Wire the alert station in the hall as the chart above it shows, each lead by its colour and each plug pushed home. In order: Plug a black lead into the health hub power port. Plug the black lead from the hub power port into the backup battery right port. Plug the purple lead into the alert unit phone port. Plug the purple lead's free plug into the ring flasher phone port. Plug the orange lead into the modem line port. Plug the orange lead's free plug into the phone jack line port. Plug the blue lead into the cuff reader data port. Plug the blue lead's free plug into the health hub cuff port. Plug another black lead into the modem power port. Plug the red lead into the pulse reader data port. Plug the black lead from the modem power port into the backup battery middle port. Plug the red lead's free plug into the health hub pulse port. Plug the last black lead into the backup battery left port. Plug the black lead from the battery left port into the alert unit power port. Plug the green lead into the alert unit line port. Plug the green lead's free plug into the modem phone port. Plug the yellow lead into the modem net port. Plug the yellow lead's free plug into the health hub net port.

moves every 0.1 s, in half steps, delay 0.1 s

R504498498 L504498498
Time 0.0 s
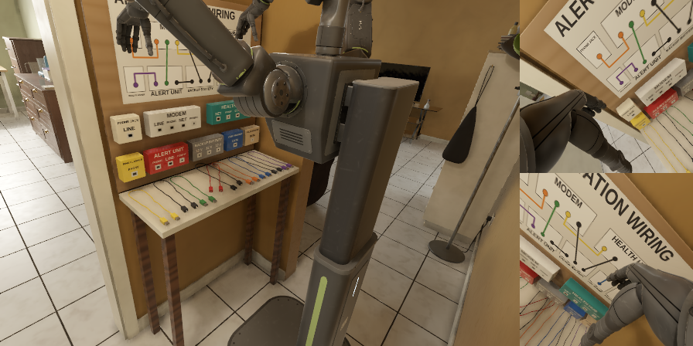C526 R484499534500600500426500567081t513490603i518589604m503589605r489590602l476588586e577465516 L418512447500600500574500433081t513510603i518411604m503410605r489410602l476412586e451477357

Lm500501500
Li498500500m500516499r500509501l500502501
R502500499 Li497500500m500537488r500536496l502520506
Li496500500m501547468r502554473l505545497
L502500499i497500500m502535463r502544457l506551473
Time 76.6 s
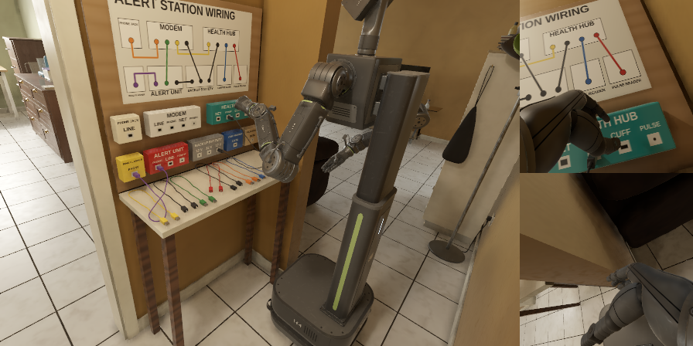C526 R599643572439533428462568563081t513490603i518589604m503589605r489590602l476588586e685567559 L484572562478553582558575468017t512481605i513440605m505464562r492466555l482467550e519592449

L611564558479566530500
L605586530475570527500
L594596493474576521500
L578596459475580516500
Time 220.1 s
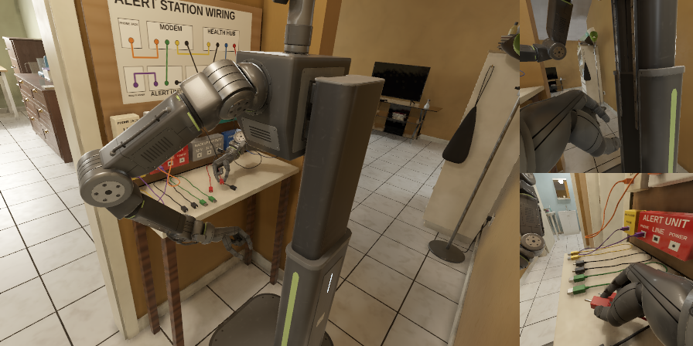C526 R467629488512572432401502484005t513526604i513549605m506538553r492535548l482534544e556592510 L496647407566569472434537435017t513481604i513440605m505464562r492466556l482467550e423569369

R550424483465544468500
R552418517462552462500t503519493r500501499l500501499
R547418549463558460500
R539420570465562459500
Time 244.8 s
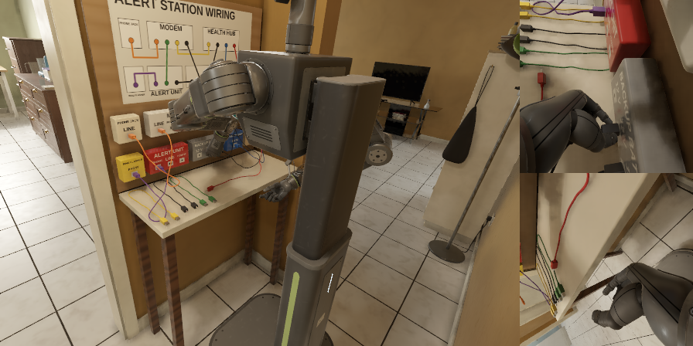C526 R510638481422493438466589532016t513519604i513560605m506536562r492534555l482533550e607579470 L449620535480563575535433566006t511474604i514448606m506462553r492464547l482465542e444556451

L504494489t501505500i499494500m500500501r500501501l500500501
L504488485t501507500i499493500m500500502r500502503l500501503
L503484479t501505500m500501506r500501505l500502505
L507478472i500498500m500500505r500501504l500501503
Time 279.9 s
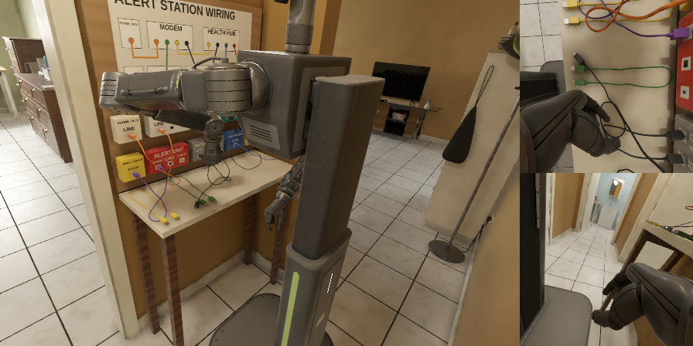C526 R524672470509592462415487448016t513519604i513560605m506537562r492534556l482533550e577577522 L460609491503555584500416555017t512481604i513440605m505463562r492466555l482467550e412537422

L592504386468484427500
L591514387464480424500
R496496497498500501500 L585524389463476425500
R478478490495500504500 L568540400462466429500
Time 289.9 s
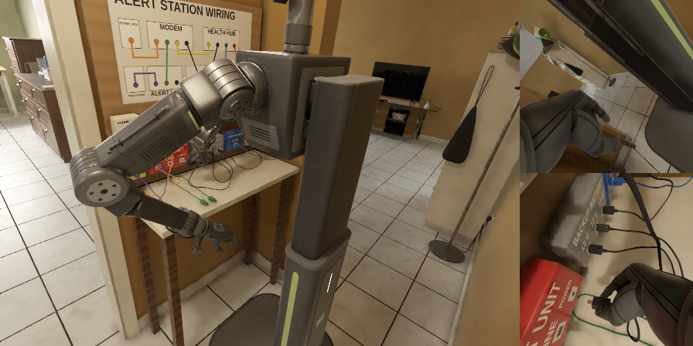C526 R433620503425566507558559556004t511526604i514548605m506538552r492536547l482535543e497535524 L481659422513596525409522464017t512481604i513440605m505463562r492467556l482467550e423567366

Rt505517494i503483493r500500499
Rt505513496i502487495
Rt504513496
Ri497486494
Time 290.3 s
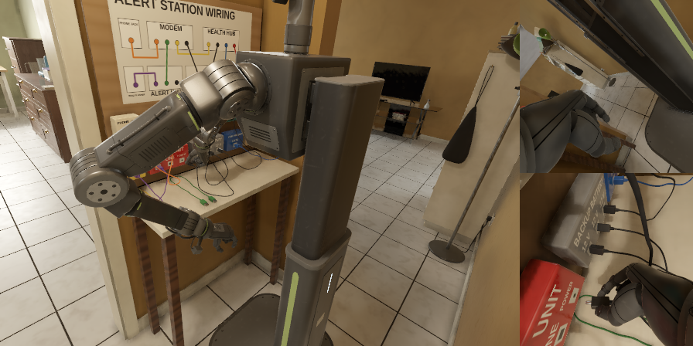C526 R432620503425565508557560556004t511527604i519548606m506538552r492536547l482535543e498536524 L481658422513596525409522464017t512481604i513440605m505463562r492467556l482467550e423567366

Rt504513496
Rt504514496i501487495
hold
hold
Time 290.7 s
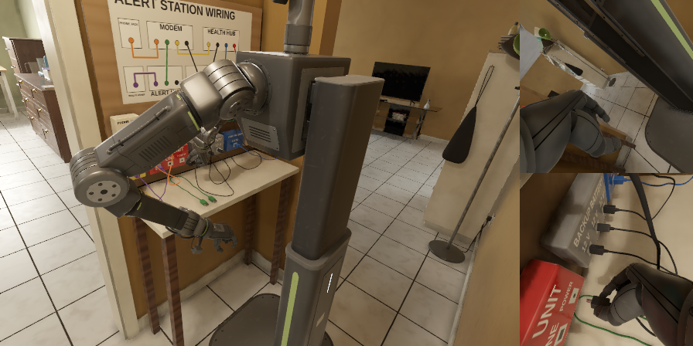C526 R432620503425565508558560556005t513525604i515549606m506538552r492536547l482535543e498536524 L481659422513596525409522464017t512481604i513440605m505463562r492467556l482467550e423567366

hold
hold
hold
hold
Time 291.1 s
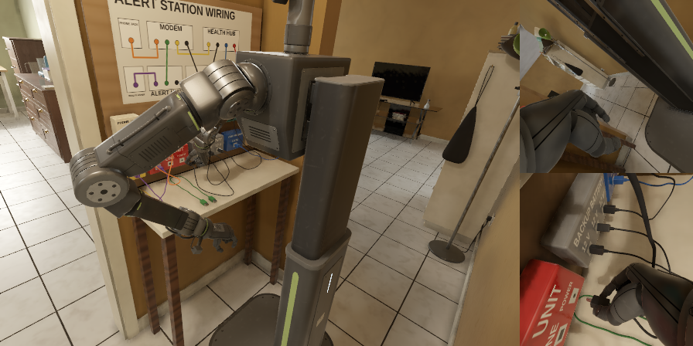C526 R432620503425565508558560556005t514525605i515549605m506538552r492536547l482535543e498536524 L481659422513596525409522464017t512481604i513440605m505463562r492467556l482467550e423567366

hold
hold
R501498502
R493498510500498500500t501514496
R483498517499496498500e506508504
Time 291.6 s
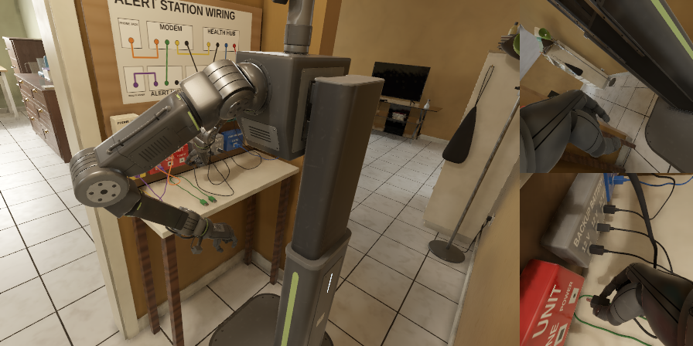C526 R432620503425565508558560556005t514525605i515549605m506538552r492536547l482535543e498536524 L481659422513596525409522464017t512481604i513440605m505463562r492467556l482467550e423567366

R483498519e509516505
R487498515e509518505
hold
hold
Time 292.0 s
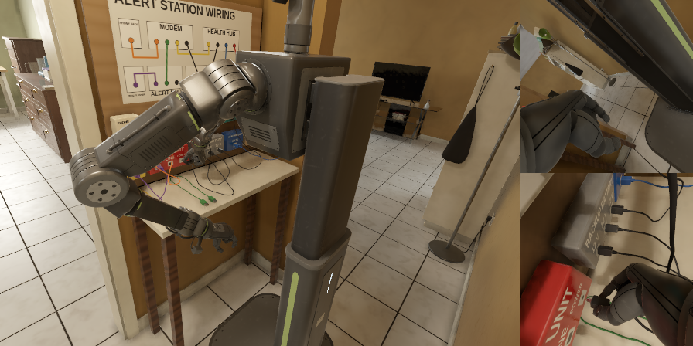C526 R429620506425566506557559557005t514525605i515549605m506538552r492536547l482535543e499538524 L481659422513596525409522464017t512481604i513440605m505463562r492467556l482467550e423567366

hold
hold
R502500504
R501502506
R499502507
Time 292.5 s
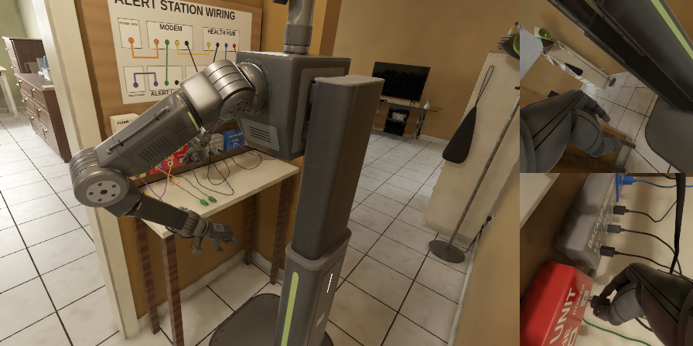C526 R429620507425566506557559557005t514525605i515549605m506538552r492536547l482535543e499539525 L481659422513596525409522464017t512481604i513440605m505463562r492467556l482467550e423567366

R498500505
R495498504497504499500
R495496504496506497500
R495496504
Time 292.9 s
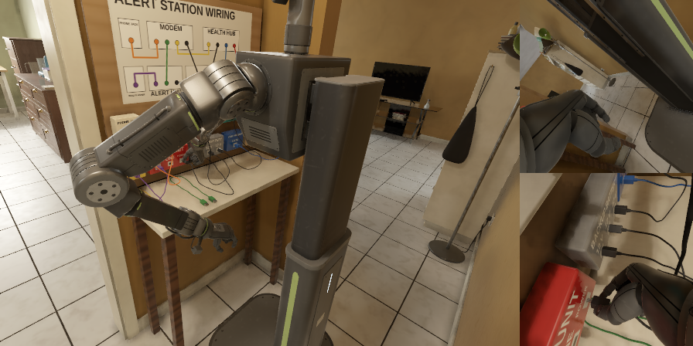C526 R428620508426567507558560555004t513526604i515549605m506538552r492536547l482535543e499539524 L481658422513596525409522464017t512481604i513440605m505463562r492467556l482467550e423567366

Rt502516494i502483493
Rt503519493i502480491
Rt503521492i500477489
Rt504523490i498474486
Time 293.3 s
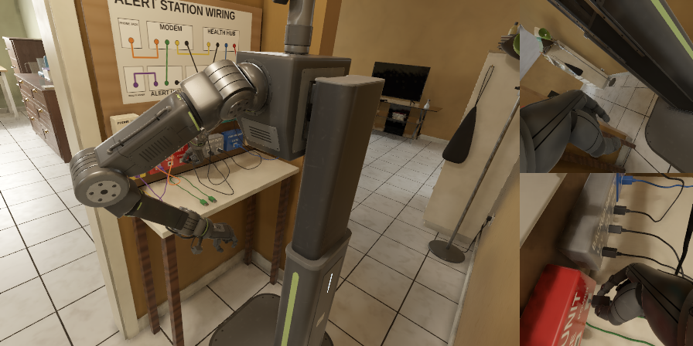C526 R427620508426567507560559554004t512527604i518549606m506538552r492536547l482535543e498539524 L481658422513596525409522464017t512481604i513440605m505463562r492467556l482467550e423567366

R502498499500500500500t506521492i501477489
R502498499t506515495i501483493
Rt506512496i501487495
R498498501500504500500t505512496i502488495
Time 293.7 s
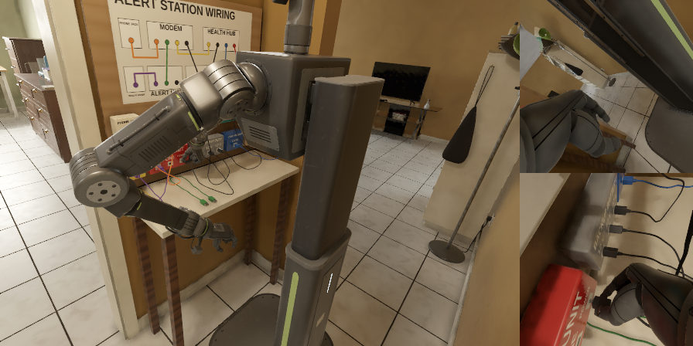C526 R427620508427567507560559554005t512526604i514549605m506538552r492536547l482535543e498539524 L481659422513596525409522464017t512481604i513440605m505463562r492467556l482467550e423567366

R494498505497510499500i502489496
R490498507496514497500t503513496
R488498508496514497500t504514496i502487495
R486498509498512496500t504516495i502484494
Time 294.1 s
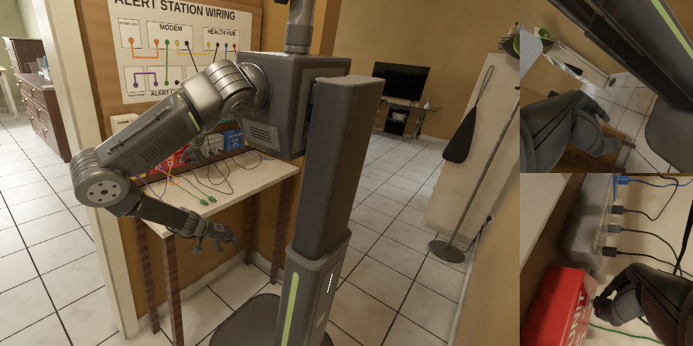C526 R426620509428568511563559550005t512526604i514549605m506538552r492536547l482535543e497539523 L481658422513596525409522464017t512481604i513440605m505463562r492467556l482467550e423567366

R490498507499510498500t504517494i502482492
R495498504499506498500t503518493i502480491
R497498504t504519493i503478490
hold
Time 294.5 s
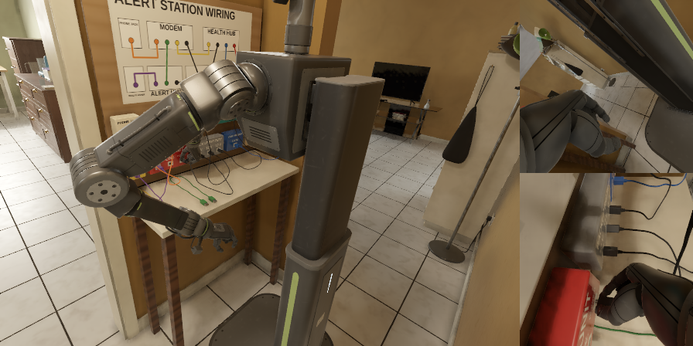C526 R425620509430570514567558546003t512528604i515549606m506538552r492536547l482535543e496540521 L481658422513596525409522464017t512481604i513440605m505463562r492467556l482467550e423567366

Ri503478490
Rt506519493
Rt506517494i504480491
Rt503508498i502490497
R500500500t499500500i500499500
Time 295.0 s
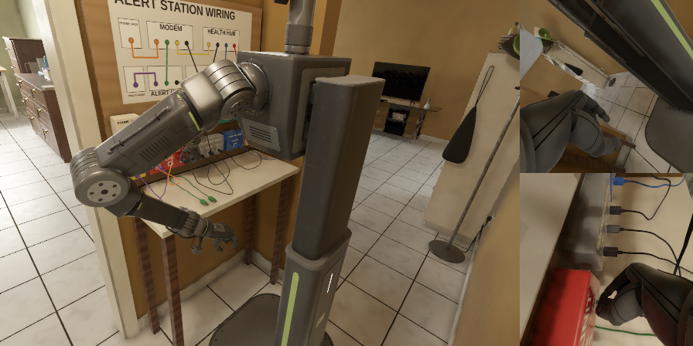C526 R425620510430570514567558545004t512528604i513550606m506538552r492536547l482535543e496540521 L481658422513596525409522464017t512481604i513440605m505463562r492467556l482467550e423567366

R501500497t500499500i500501500
R503500496t500498500
R506500495504496505500t501498500i500501499
R514500493510488513500t500496500i499502499
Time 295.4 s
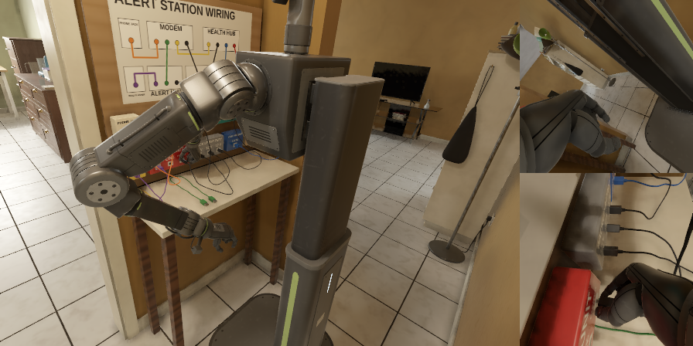C526 R425620509430570514567558546007t511526604i513553606m506538552r492536547l482535543e496540521 L481659423513596525409522464017t512481604i513440605m505463562r492467556l482467550e423567366

R518498492515484517500t501495500i500506499m500499504r500499503l500499503
R520498491517482518500t501500501i500501500m499499508r500498507l500498506
R515500495513486514500t501505500i500496500m499499509r500498508l501498507
Ri500496500r500499506
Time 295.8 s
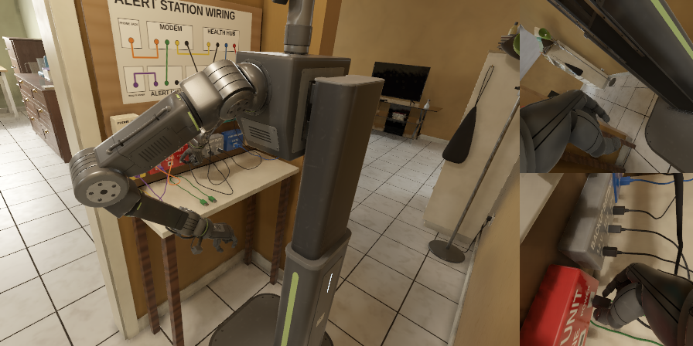C526 R427620508422561513556560557011t512523605i513556605m505536558r492534551l482534547e497540523 L481658422513596525409522464017t512481604i513440605m505463562r492467556l482467550e423567366

R504502498t500506500i500494500
R500500500t500499500i500495500
R500500500t501501499i501497499
R500500500t502509497i502491496m500500499r500500499l500500499
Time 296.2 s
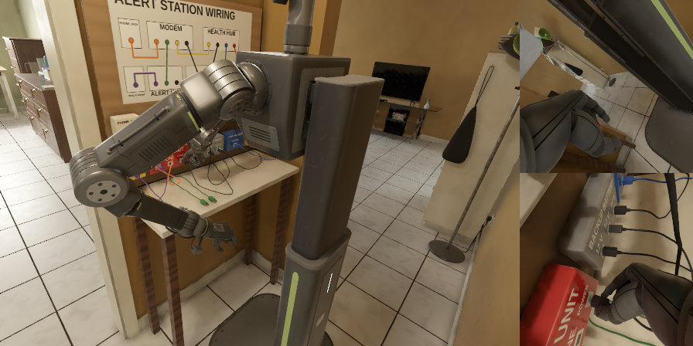C526 R427620508421559512554560559006t512526605i513552606m505536562r492534556l482533550e498540523 L481659422513596525409522464017t512481604i513440605m505463562r492467556l482467550e423567366

R500500500t502518494i503485494m500500497r500500497l500500498
R501500502t502520493i503483493
R501500502m500500497l501500498
Rt502517494m500500497r500500498l501500498
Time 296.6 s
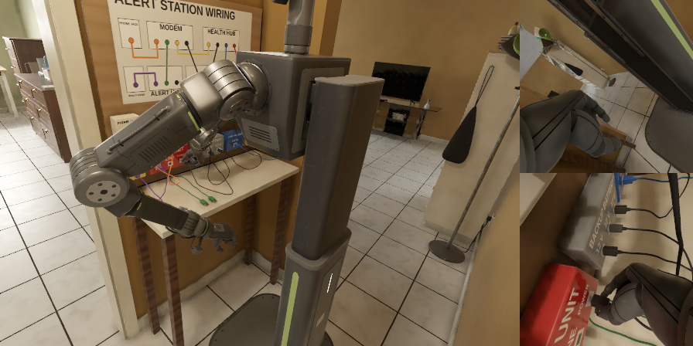C526 R427620508421560512554560559003t513528604i514551605m505536559r492534553l482533548e498540523 L481658422513596525409522464017t512481604i513440605m505463562r492467556l482467550e423567366

Ri502482493r500500498
Rm500500497r500500498l500500498
hold
Rt503518493m500500498r500500498l500500498
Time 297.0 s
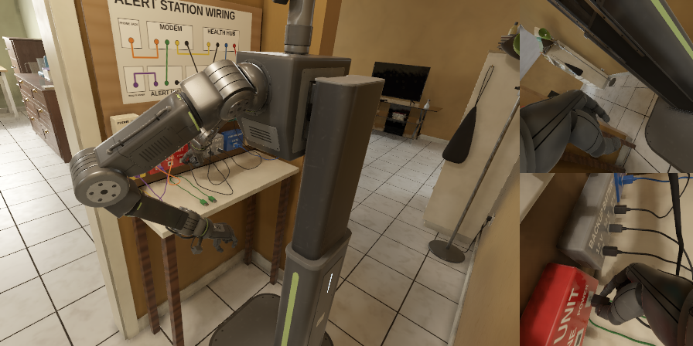C526 R427620508421560512554560559003t512528604i516551605m505536556r492534551l483533546e498540523 L481658422513596525409522464017t512481604i513440605m505463562r492467556l482467550e423567366

R497496504498502496500i501481492m500500498r500500498
R494494505495504494500
R490492507492506493500
R488492508492506493500t504518493i500480491m500501499r500501499l500501499
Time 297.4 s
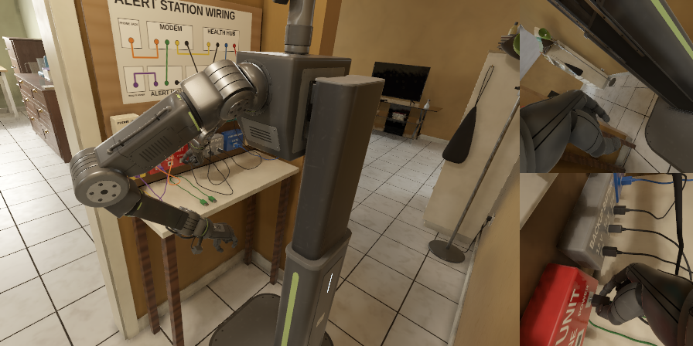C526 R427620508423562512557560557002t512529603i517551605m505537554r492533549l482533544e498540523 L481658422513596525409522464017t512481604i513440605m505463562r492467556l482467550e423567366

R488494508492506493500
R488496508495504494500t507517494
R490496507496502497500
Rt510517494i498479491r499501499l500501499
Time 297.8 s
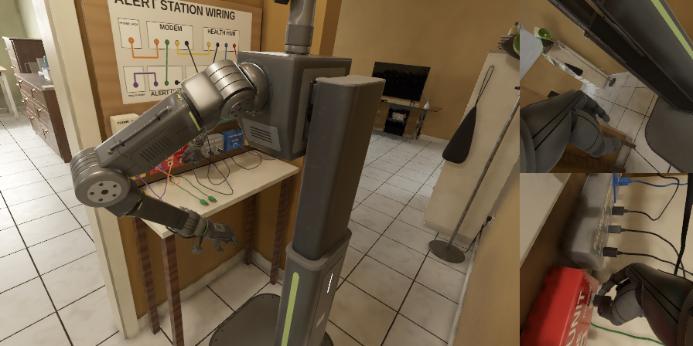C526 R426619509426566512562559552002t509530603i519551605m505537553r492534548l482534544e497539522 L481658422513596525409522464017t512481604i513440605m505463562r492467556l482467550e423567366

hold
Rt511518493i500480491
Ri503481492r500501499
hold
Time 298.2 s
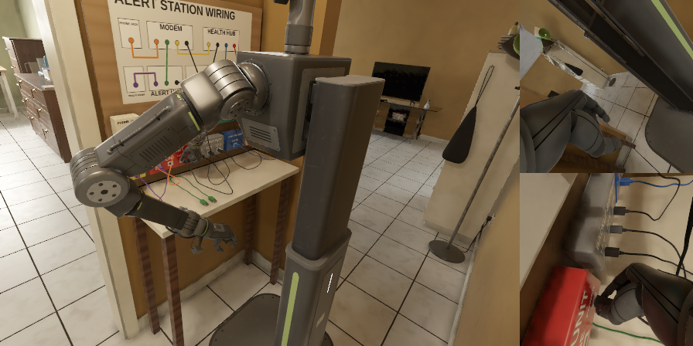C526 R425619509426566512562559552003t512529604i513551605m505537553r491535547l482535543e497539522 L481658422513596525409522464017t512481604i513440605m505463562r492467556l482467550e423567366

hold
hold
R495498504501500502500
R494498507502498504500
R493496508
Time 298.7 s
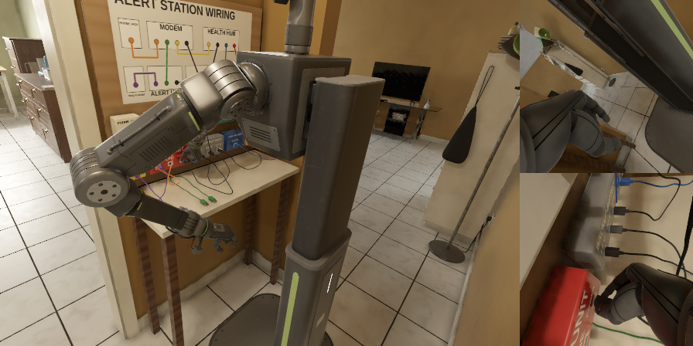C526 R425619509426566512561559552003t513529604i513552605m505537553r492536547l482535543e497539522 L481658422513596525409522464017t512481604i513440605m505463562r492467556l482467550e423567366

R493494508
R492496506501500502500
R491498504t506517493
R491500504
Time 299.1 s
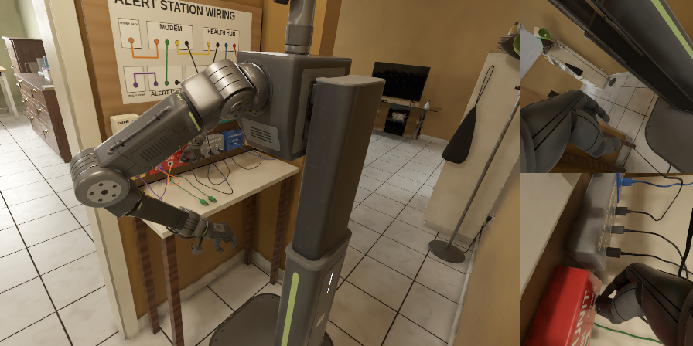C526 R425619509425566511560559553003t513530604i513553605m505537553r492536547l482535543e497539522 L481658422513596525409522464017t512481604i513440605m505463562r492467556l482467550e423567366

R494502505501500502500
R496504506
hold
R497502508t505516494i504478491
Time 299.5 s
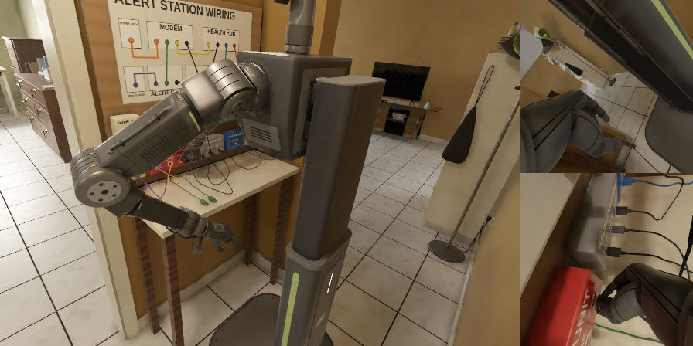C526 R425619509425565512560559553002t514530603i513553605m505537553r492536547l482535543e497540522 L481658422513596525409522464017t512481604i513440605m505463562r492467556l482467550e423567366

R500500509
R500496509
hold
R496496506
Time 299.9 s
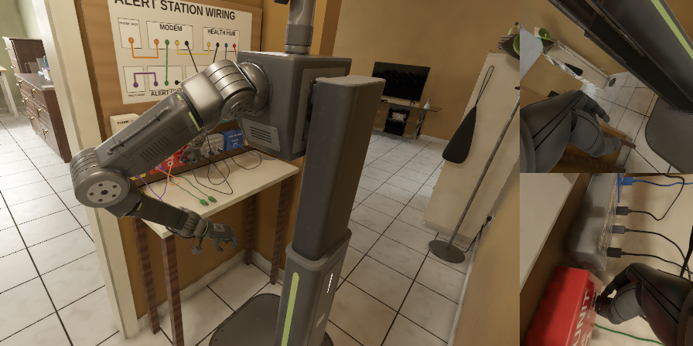C526 R425619510425565512560560554003t514529604i513552605m505537553r492536547l482535543e497539523 L481658422513596525409522464017t512481604i513440605m505463562r492467556l482467550e423567366

R495498504
hold
R495498504
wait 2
R498498501t503508497i501489496
R502498499t500499500i500499500
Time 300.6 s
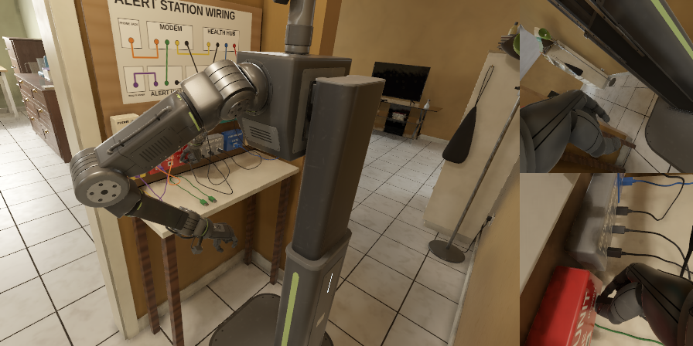C526 R425619510425565512560560553003t513530604i513552605m505537553r492536547l482535543e497540522 L481658422513596525409522464017t512481604i513440605m505463562r492467556l482467550e423567366

R504498498i500501500
R505498497t500498500i501501500
R505496497t500498500i500501500
R509494496t500497500i500502500
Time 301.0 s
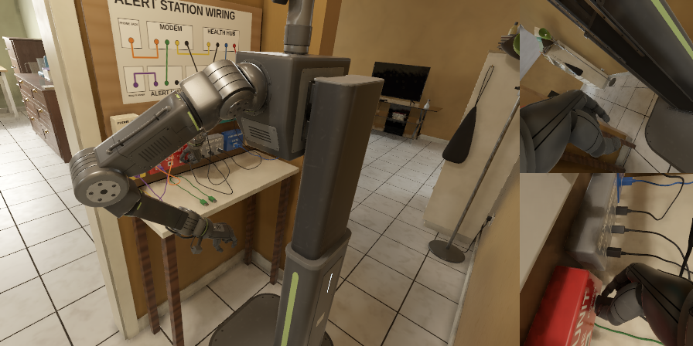C526 R425619509425565512560560553006t513527604i513555606m505537553r492536547l482535543e497539523 L481659423513596525409522464017t512481604i513440605m505463562r492467556l482467550e423567366

R514488496t500493501i500506500m500499504r500500502l500499503
R520484495m500499506r500499503
R528478494t500495501i500503500m500499507r500498506l500498505
R532474489i499500500m500500505r500500504
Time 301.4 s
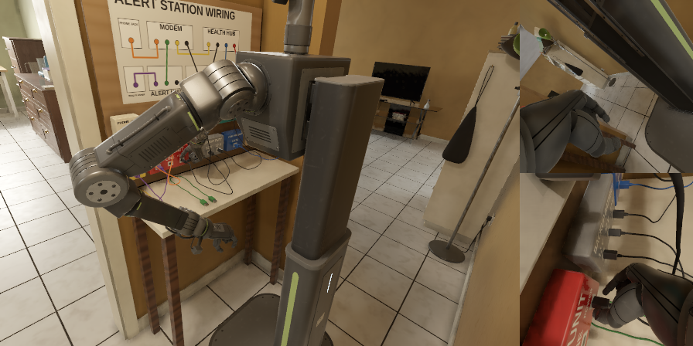C526 R427617509425565512560560553014t513521604i513560606m505536557r492535549l482534545e498538524 L481659422513596525409522464017t512481604i513440605m505463562r492467556l482467550e423567366

R535468481m500500504r500500503l500500502
R541464470t500499500m500500502r500500502l501500501e508470512
R550464452496498500500l501500501
R562466435488498499500r500500502e507464510
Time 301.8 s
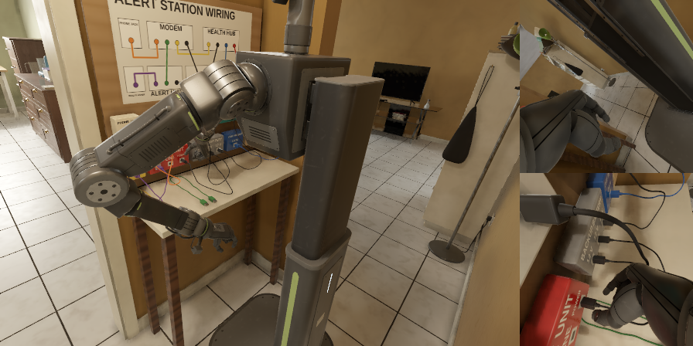C526 R434611504425565512560560553016t513520605i512560606m505536562r492534553l482533548e500534527 L481659422513596525409522464017t512481604i513440605m505463562r492467556l482467550e423567366

R581482418471502494500m500501501l500500501e513472514
R597500406455510488500r500500501l500500501e529500524 L502496504497498499500
R607506399441518482500 L496480515486494489500
R612504399433528479500 L490458531472488478500
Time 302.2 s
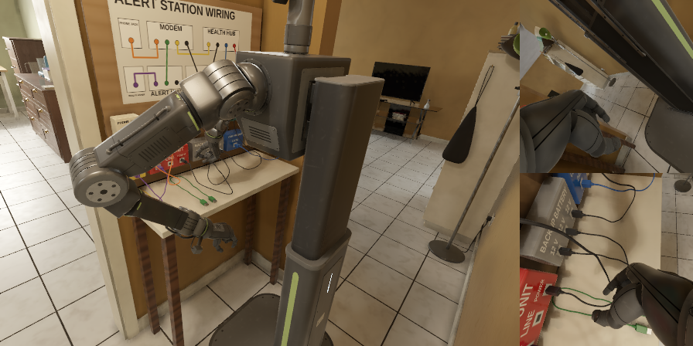C526 R449609489428569501564566539017t513519605i512560606m505537562r492534555l482533550e503530530 L481658423514596524410522463017t512481604i513440605m505463562r492467556l482467550e423567366

R611500408432538477500 L484436547457482469500
R611498417434546471500 L481422558446478466500e456458567
R609502427437550465500 L482414566437476465500e456452580
R608508434441552459500 L482410570431474466500e459448588
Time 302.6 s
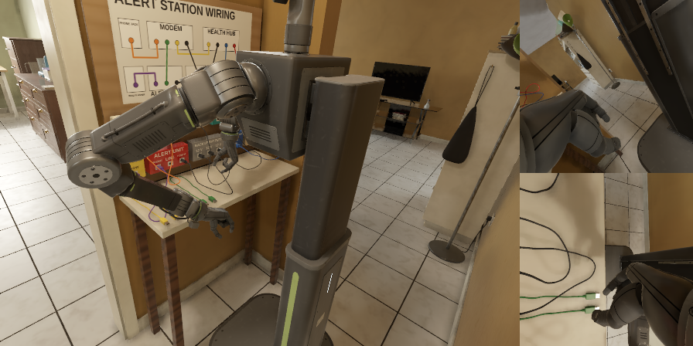C526 R470609473438577487578562494017t513519605i512560606m505537563r492534555l482533550e513538536 L478646430531595500420526446017t512481604i513440605m505463562r492467556l482467550e417561374

R602520445445554457500 L483412577426472469500e470458587
R598534459450556455500 L476420582426474473500e481468582
R586554482456560454500 L454442590441476483500e491478575
R580574502462564452500 L429464599459480493500e496482572
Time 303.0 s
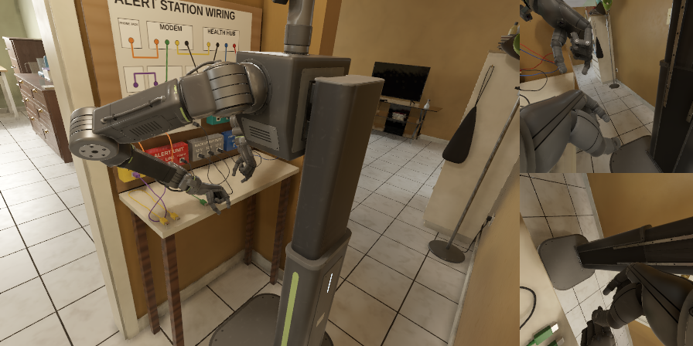C526 R488614464454586479581531451017t513519605i512560606m505537563r492534555l482533550e527547540 L474631443551579467435511425017t512481604i513440605m505463562r492467556l482467550e410553389

R585590511466564452500 L419486595478486499500e504500560
R597596510466560452500 L424498587490492502500e511516548
R614586493466552452500 L437508567497496504500e514522540
R626570476466546452500 L451512552e514518540
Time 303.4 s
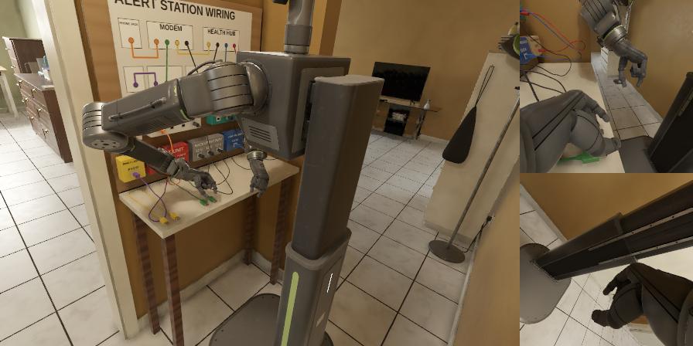C526 R505630465473593474559494419017t513519605i512560606m505537563r492534555l482533550e545557540 L460628460555573460441500419017t512481604i513440605m505463562r492467556l482467550e410552401

R634542461466542452500 L472512529502500504500
R631518454465538450500
R612498456468534451500 L498502501
R587488459472530454500
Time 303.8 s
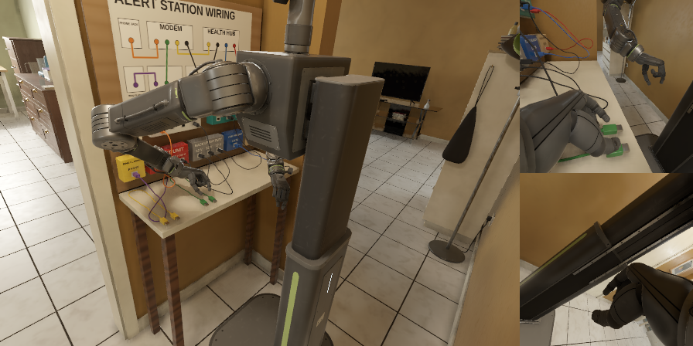C526 R529637459494591458529462412017t513519605i512560606m505537563r492534555l482533550e564562537 L455630465554574460441500419017t512481604i513440605m505463562r492467556l482467550e412555406

R558480459476524458500
R537478461479518465500
R518482472485510478500
hold
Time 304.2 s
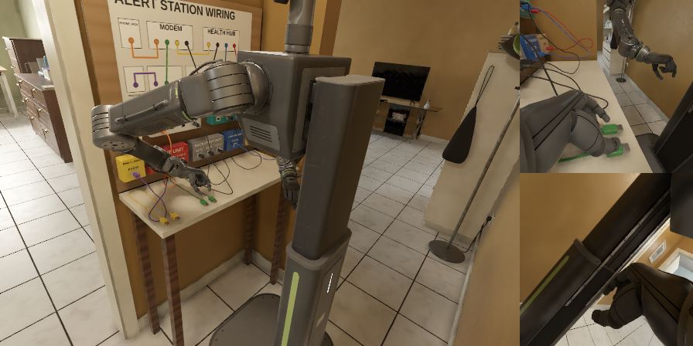C526 R540634452509584446504445416017t513519605i512560606m505537563r492534555l482533550e572563535 L455630465554574460441500419017t512481604i513440605m505463562r492467556l482467550e412555406

hold
hold
hold
hold
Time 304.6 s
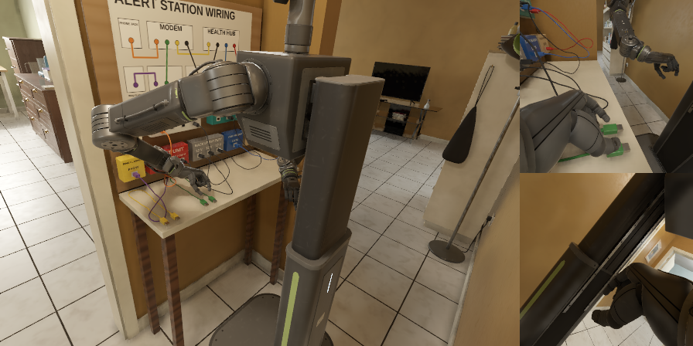C526 R540633451510582444502444418017t513519605i512560606m505537563r492534555l482533550e572564534 L455630465554574461441500419017t512481604i513440605m505463562r492467556l482467550e412555406

hold
R501500497 L500500496
hold
hold
R499500498
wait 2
L511508506500502500500
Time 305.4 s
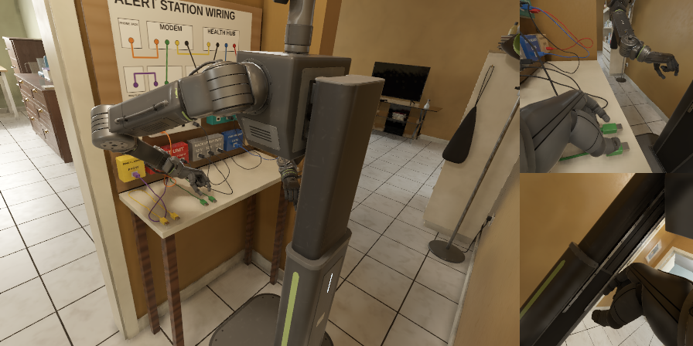C526 R540633450510582444502444418017t513519605i512560606m505537563r492534555l482533550e572564534 L455630465554574461441500419017t512481604i513440605m505463562r492467556l482467550e412555406

L522518514
L531526519500502500500
R502500499 L531528519501502502500
L521528512
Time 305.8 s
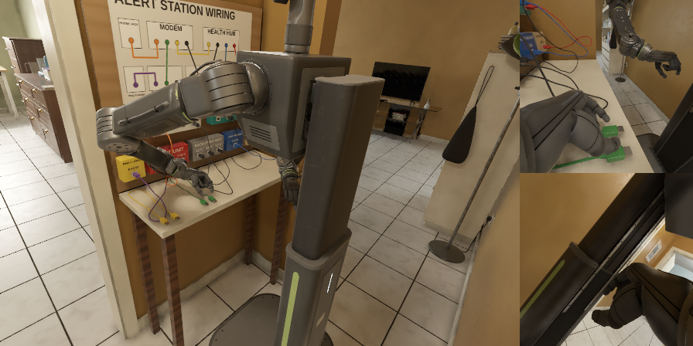C526 R540633450510582444502444417017t513519605i512560606m505537563r492534555l482533550e572564534 L457633467554574460441500420017t512481604i513440605m505463562r492467556l482467550e414557409

L508526507
L501522502502500499500
L499514498t501497500i500503500
L501508497t501495500i500505500
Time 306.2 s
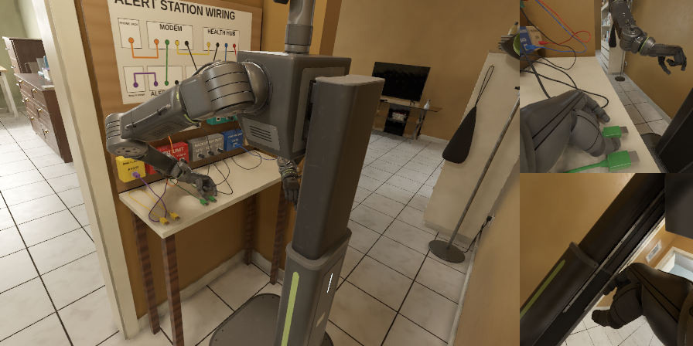C526 R540633451510582444502444417017t513519605i512560606m505537563r492534555l482533550e572564534 L460638469553574460440500420017t512481604i513440605m505463562r492467556l482467550e417561412

L503504496t500495500i500505500
Lt500496500i500505500
L503502496t500496500i500505500
Lt500496500i500505500
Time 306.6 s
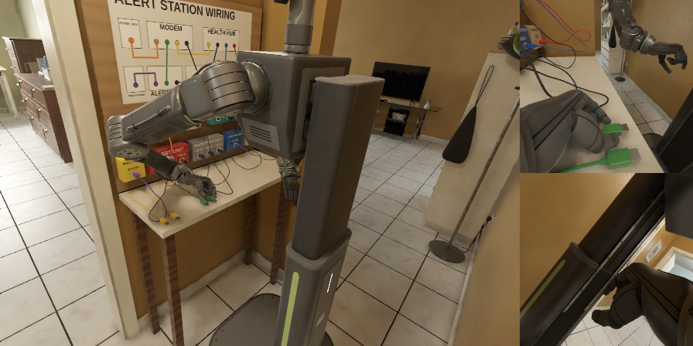C526 R540633451510582444502444417017t513519605i512560606m505537563r492534555l482533550e572564534 L460639469554574460440500420009t513476604i513445605m505463562r492467556l482467550e417562412

L503500496t500496500i501506500
L503496496t500496499i501505499
L503494496t501488496i502513495m500500499r500499498l500500499
L501484497t502480493i503520492m500500497r500500497l501500498
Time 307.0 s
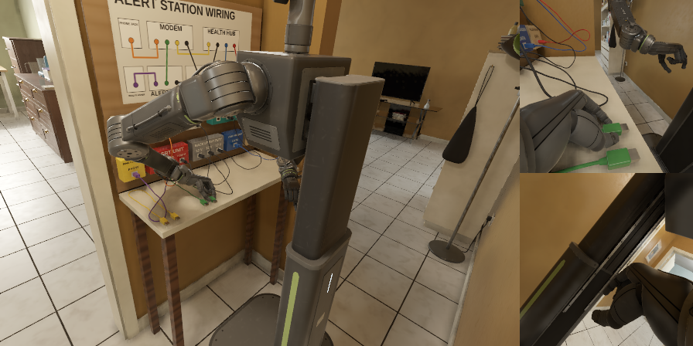C526 R540633451510582444502444417017t513519605i512560606m505537563r492534555l482533550e572564534 L460639469553574460440500420006t513474605i513449606m505463562r492467556l482467550e417562411

L501474497t502479492i503521491
L499462498m500500497r500500498l501500498e485474496
L499458498m500500497r500500498l500500498e484470499
L498468501r500500498
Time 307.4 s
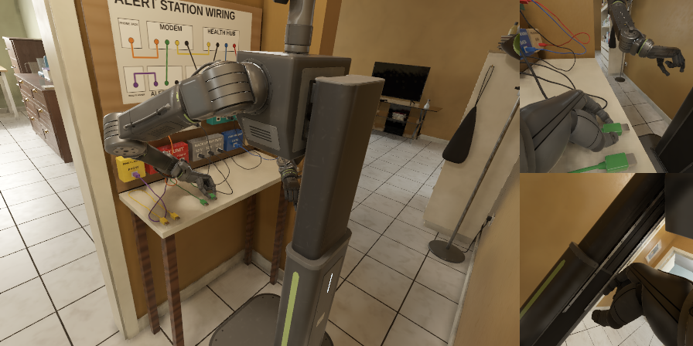C526 R540633451510582444502444418017t513519605i512560606m505537563r492534555l482533550e572564534 L460635469553575460440500420004t512473604i516450606m505463559r492466553l483467548e415559410

Lt505480493m501500497r500500498l500500498
hold
Lm500500498r500500498l500499498
Lt506480493m500500498r500500498
